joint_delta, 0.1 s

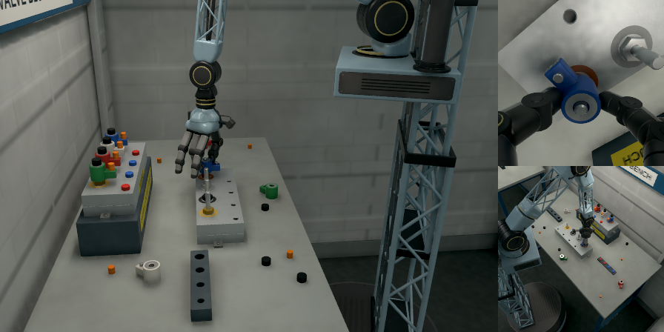R joints -14 50 1 123 12 6 -68, 560 138 115, 2 4 -100, 33 94 4, 33, tips 0 -30 175, 30 95 177, 0 27 177, -30 95 176. Torso joints 767. Base. Camera 123 1445 684, 20 -90 -39, -97 -23 1

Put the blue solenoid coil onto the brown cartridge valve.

R501507502498500495500485t500521493i500501500m500469487r500500500 B500500500
